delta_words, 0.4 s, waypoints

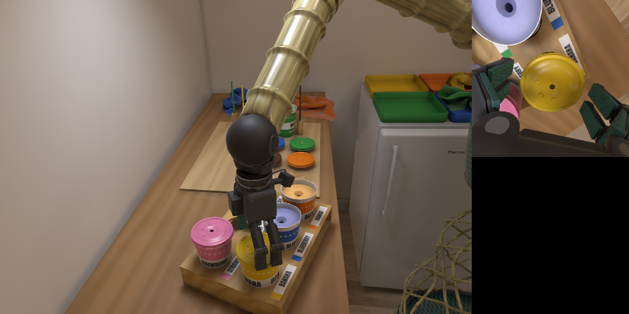R 5 497 520, 0 100 0, 26 0 -96, 106. Camera 1438, -4 49 87, 100 8 0

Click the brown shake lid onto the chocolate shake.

R right 4 up 36 away 43 tipaway 0
